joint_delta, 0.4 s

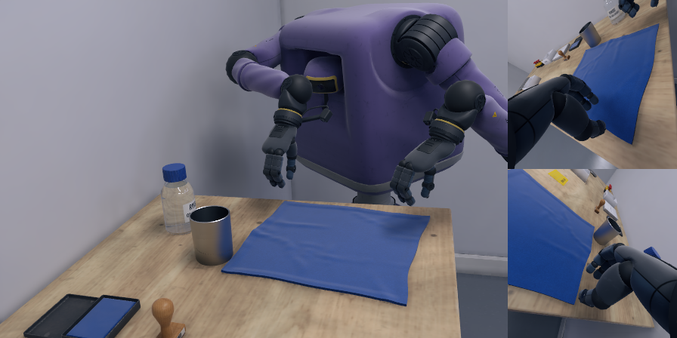R joints 84 -16 -94 78 -135 75 -105, 423 209 74, 0 0 -100, 90 44 0, 32, tips 17 17 105, 26 64 106, 7 64 106. L joints -28 28 53 142 58 -89 -3, 264 450 72, 0 -1 -100, -100 -1 0, 30, tips 17 -17 105, 26 -63 106, 7 -63 106. Torso joints 375. Camera 938 1148 478, -40 -85 -33, -89 45 -8

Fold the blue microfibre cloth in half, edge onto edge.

R492488492483494491502503t500499500i500501500m500501500 L489485499497495512483503t500502500i500499500m500499500
